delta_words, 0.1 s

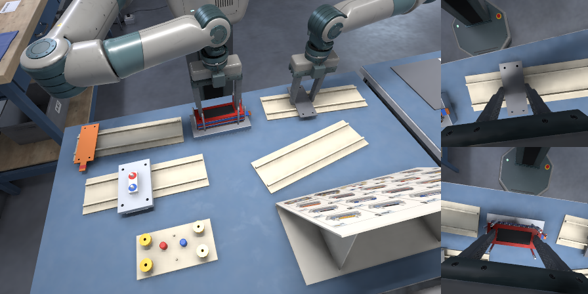R -33 529 512, 0 100 0, 98 0 21, 104. L 251 579 591, 0 100 0, 99 0 14, 57. Base. Camera 603, -4 82 57, 100 5 0

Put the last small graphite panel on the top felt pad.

R up 19 close 1 L left 1 up 19 tipaway 0 close 10 B500500500
